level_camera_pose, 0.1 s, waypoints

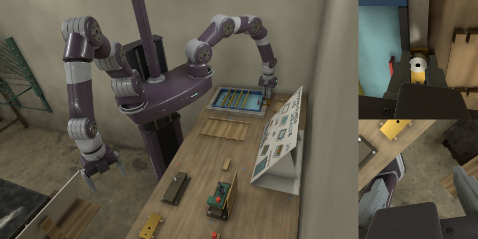R -334 607 540, 0 100 0, -82 0 -58, 94. L 410 853 1299, -1 100 0, 82 1 -57, 24. Base. Camera 904, -9 59 80, 99 15 0
R417652385500600500418500442094 L602713575499600500582501443024 B500500500

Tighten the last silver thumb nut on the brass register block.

R416652385 L602713575499600499548500413018
